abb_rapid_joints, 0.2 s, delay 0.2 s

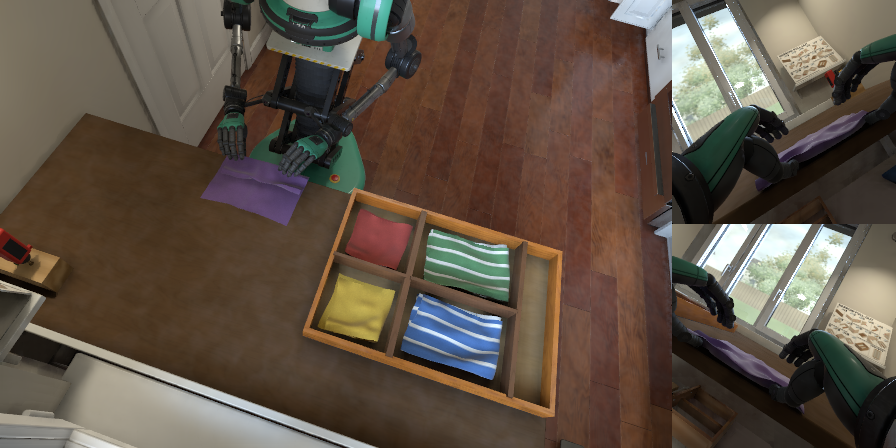R joints -19 17 -16 121 -13 5 24, 443 -75 770, 72 38 -58, 56 16 81, 45, tips 15 16 124, 21 76 125, 4 77 125, -12 77 121, -28 78 109. L joints -20 16 -17 121 -2 4 13, 441 68 770, 72 -37 -58, -57 15 -81, 44, tips 15 -17 124, 21 -76 125, 4 -77 125, -12 -77 122, -28 -78 109. Torso joints 189. Base. Camera 1098 355 1764, -47 -8 -88, -30 95 7
T_ROB_R: MoveAbsJ [-19.5,16.9,-15.8,120.7,-12.6,5.2,24.2], vmax, fine, tool0;
T_ROB_R: g_MoveTo 45.2;
T_ROB_R: Set_thumb [15.2,16.5,124.3];
T_ROB_R: Set_index [21.1,76.4,125.5];
T_ROB_R: Set_middle [3.7,76.9,125.2];
T_ROB_R: Set_ring [-12.1,76.9,121.3];
T_ROB_R: Set_little [-27.8,78.3,109.1];
T_ROB_L: MoveAbsJ [-19.7,15.8,-16.9,120.9,-2.0,4.4,12.5], vmax, fine, tool0;
T_ROB_L: g_MoveTo 44.3;
T_ROB_L: Set_thumb [15.2,-17.2,124.1];
T_ROB_L: Set_index [20.9,-76.3,125.3];
T_ROB_L: Set_middle [4.5,-76.6,125.0];
T_ROB_L: Set_ring [-12.1,-77.3,121.8];
T_ROB_L: Set_little [-27.5,-77.9,108.8];
Set_torso [189.4];
Set_base [0.0,0.0,0.0];

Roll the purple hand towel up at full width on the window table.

T_ROB_R: MoveAbsJ [-18.3,20.8,-17.2,123.5,-9.4,-4.9,27.4], vmax, fine, tool0;
T_ROB_R: g_MoveTo 31.1;
T_ROB_R: Set_thumb [15.3,22.9,124.3];
T_ROB_R: Set_index [21.0,67.9,125.5];
T_ROB_R: Set_middle [3.7,68.4,125.2];
T_ROB_R: Set_ring [-12.1,69.5,121.3];
T_ROB_R: Set_little [-27.8,69.6,109.1];
T_ROB_L: MoveAbsJ [-19.4,17.6,-16.9,123.9,0.2,-5.7,14.8], vmax, fine, tool0;
T_ROB_L: g_MoveTo 31.9;
T_ROB_L: Set_thumb [15.3,-22.7,124.2];
T_ROB_L: Set_index [20.9,-67.8,125.3];
T_ROB_L: Set_middle [4.0,-69.6,125.0];
T_ROB_L: Set_ring [-12.1,-68.8,121.8];
T_ROB_L: Set_little [-27.6,-68.1,108.8];
Set_base [0.1,0.0,0.0];
